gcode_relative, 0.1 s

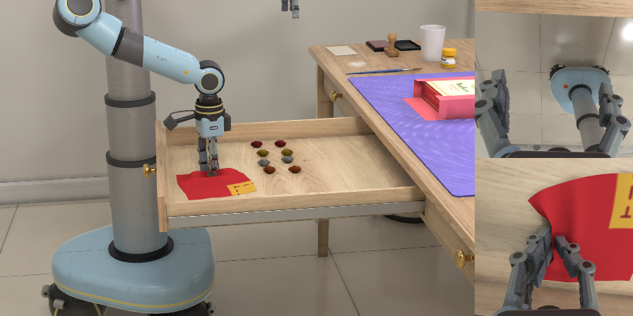R 193 -436 664, -1 1 -100, 20 -98 -1, 4. L 500 241 896, 0 0 -100, 0 -100 0, 104. Camera 91 -2151 1355, 9 93 -36, 99 -10 -2

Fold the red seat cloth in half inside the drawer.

T1 G91 G1 X-0.1 Y-1.0 Z4.7 A0.0 B0.0 C0.0 S0.0
T2 G91 G1 X0.1 Y-0.3 Z0.0
